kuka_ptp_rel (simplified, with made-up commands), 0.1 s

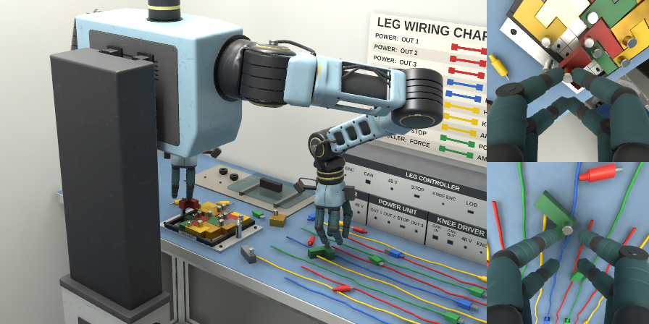R joints 80 48 -121 114 -118 65 -115, 365 -212 56, 3 -13 -99, 98 20 0, 20, tips 19 -18 131, 19 18 131, -19 18 131, -19 -18 131. L joints 76 54 -119 133 -122 70 -48, 263 176 83, -7 4 -100, -70 -71 2, 5, tips 19 10 130, 19 -11 131, -19 -5 130, -19 5 130. Torso joints 853. Base. Camera -854 -944 787, 72 59 -37, 64 -77 1

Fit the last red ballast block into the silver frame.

R: PTP_REL {A1 -0.62, A2 -0.50, A3 -0.11, A4 -0.77, A5 -0.36, A6 -0.49, A7 0.13}
R: GRIP(11.5)
R: SET_index({index_x 0.0, index_y -1.0, index_z 0.0})
R: SET_middle({middle_x 0.0, middle_y -1.0, middle_z 0.0})
R: SET_ring({ring_x 0.0, ring_y 1.4, ring_z 0.0})
L: PTP_REL {A1 -0.35, A2 -0.51, A3 -0.24, A4 -0.50, A5 -0.72, A6 -0.01, A7 0.10}
L: GRIP(0.0)
